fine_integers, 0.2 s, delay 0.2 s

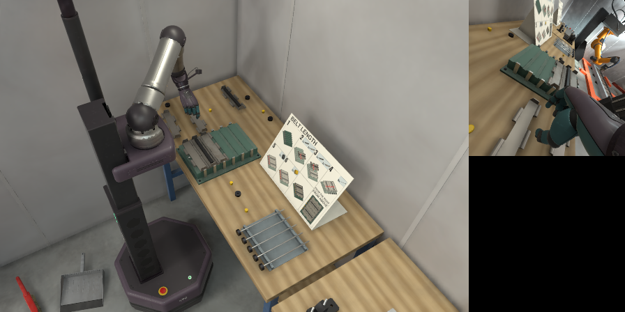R 385 288 92, 5 -1 -100, -2 -100 1, 31, tips 15 15 124, 15 78 125, 6 44 74, -10 40 66, -21 40 59. Base. Camera -182 -1120 1488, 32 57 -75, 87 -49 1
38491,28782,9157,31283,-299,834,3057,1504,1543,12424,1537,7823,12496,595,4378,7422,-955,3993,6598,-2141,3956,5936,0,0,0

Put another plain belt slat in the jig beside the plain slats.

38297,32273,5857,31362,-506,52,3049,1564,1486,12425,1541,7764,12499,572,4386,7354,-959,3995,6581,-2124,3955,5907,6,-2,0
